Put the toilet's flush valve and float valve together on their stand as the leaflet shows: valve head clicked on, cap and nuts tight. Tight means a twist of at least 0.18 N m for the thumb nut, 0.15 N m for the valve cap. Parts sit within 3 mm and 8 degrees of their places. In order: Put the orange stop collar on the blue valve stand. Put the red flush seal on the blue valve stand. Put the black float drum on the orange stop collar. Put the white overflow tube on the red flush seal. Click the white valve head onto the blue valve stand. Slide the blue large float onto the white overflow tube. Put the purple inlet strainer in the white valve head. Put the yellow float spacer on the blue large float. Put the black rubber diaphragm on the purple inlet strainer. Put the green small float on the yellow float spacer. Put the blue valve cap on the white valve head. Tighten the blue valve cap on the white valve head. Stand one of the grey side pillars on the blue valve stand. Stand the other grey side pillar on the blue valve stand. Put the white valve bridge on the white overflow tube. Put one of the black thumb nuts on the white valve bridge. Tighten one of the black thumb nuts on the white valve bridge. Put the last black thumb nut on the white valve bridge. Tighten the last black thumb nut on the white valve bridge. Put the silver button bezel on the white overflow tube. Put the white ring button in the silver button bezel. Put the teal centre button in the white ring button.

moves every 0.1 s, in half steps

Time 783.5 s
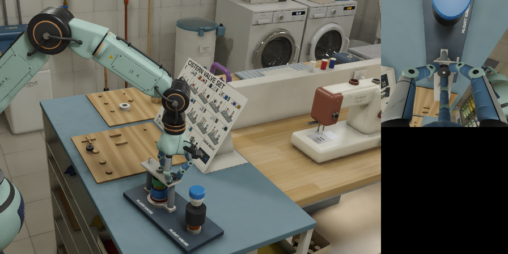C527 R498681524500600500403500476021t500481647i515509646m483509647e420580527

R500502500500510500500t500510496i489495495m510492494
Rt500509496i491495495m509493495
Rt500510496i490494495m510492494
Rt500511495i488493494m512491494
Rt500510496i490494495m510492495
Rt500504498i496498498m504497498
Rt500499500i501500500m499500500
Rt500497500i503502500m497502500
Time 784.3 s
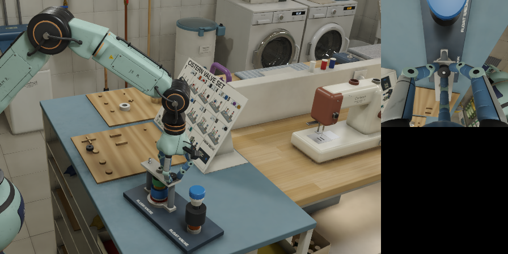C527 R498681524500600500402500479024t500479647i516510646m482510647e420580527

Rt500497500i503502500m497502500
hold
Rt500498500
Ri502501500
hold
R500498500500492500500
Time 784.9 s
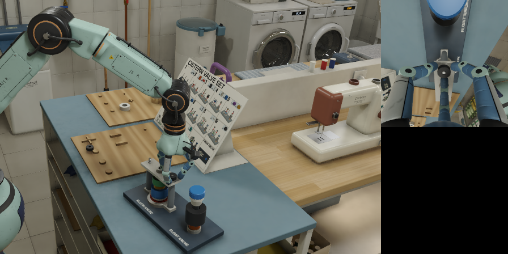C527 R498681524500600500402500479031t500476647i520512646m479512647e420580527

R500498502500484500500i501500501
R500498500500476500500
R500500500500466500500
R500500500500452500500
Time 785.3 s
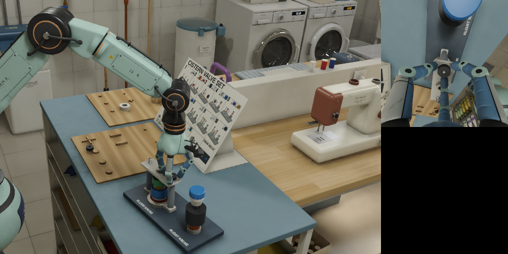C527 R498681524500600500406500465032t500476647i521512647m479512647e420580527

R500500500500436500500
R500500500500420500500
R500500500500406500500
R500500500500396500500
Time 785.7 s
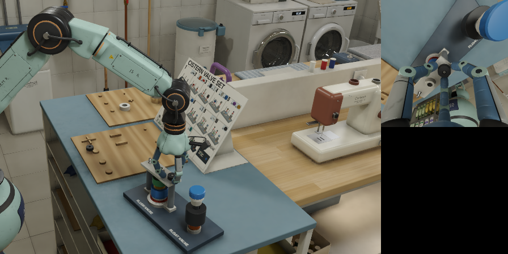C527 R498681525500600500445500417032t500476647i521512647m479512647e420580527

R500500500500396500500
R500500500500396500500
R500498500500396500500
R500500500500396500500
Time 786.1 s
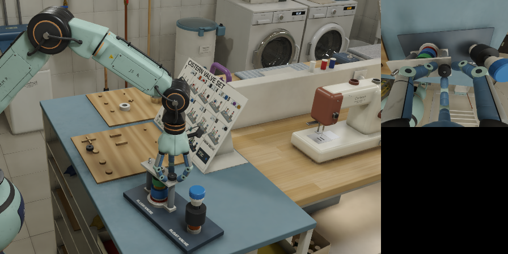C527 R498681525500600500521500402032t500476647i521512647m479512647e420580527

R500500500500398500500
R500500498500394500500
R500500498500396500500
R500500500500396500500
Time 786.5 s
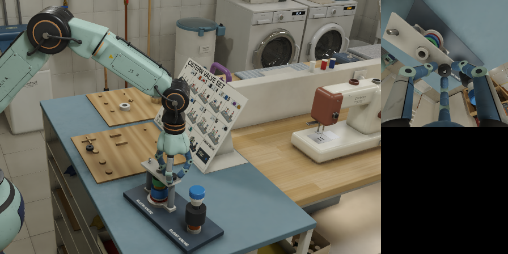C527 R498681525500600500584500445032t500476647i521512647m479512647e420580527

R500500500500396500500
R500500500500396500500
R500500500500394502500
R500500500500394502500
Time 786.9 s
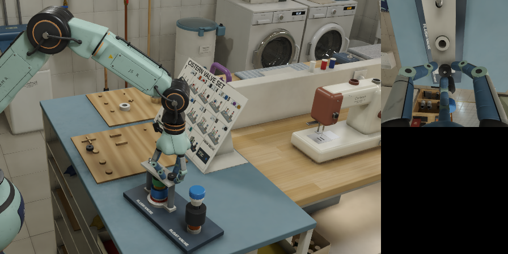C527 R498681525500600500598500520032t500476647i521512647m479512647e420580527

R502500500500396500500
R500500500500396500500
R500500500500396500500
R500500500500398500500
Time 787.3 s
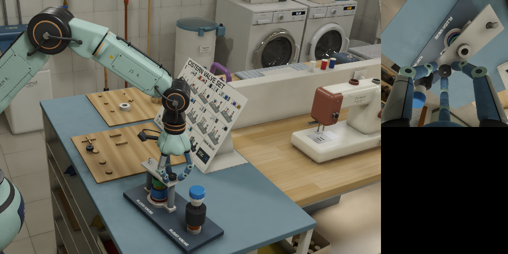C527 R498681525500600500562500578032t500476647i521512647m479512647e420580527

R500500500500396500500
R500502500500396500500
R498502500500394500500
R498500500500396500500
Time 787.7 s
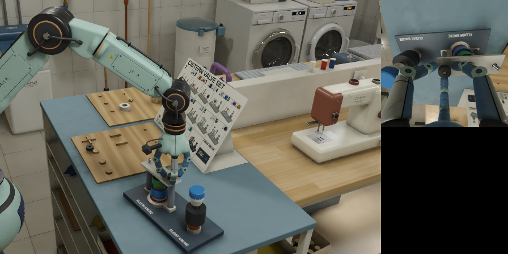C527 R498681524500600500478500598032t500476647i521512647m479512647e420580527

R498498500500398500500
R500500500500408500500
R500500500500424500500
R502500500500442500500
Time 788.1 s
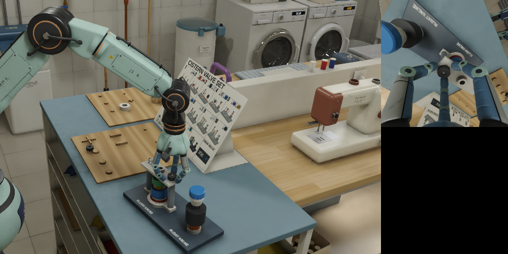C527 R497681524500600500421500562032t500476647i521512647m479512647e420580527

R502500502500458500500
R500500500500472500500
R500498498500482498500
R500498498500492498500
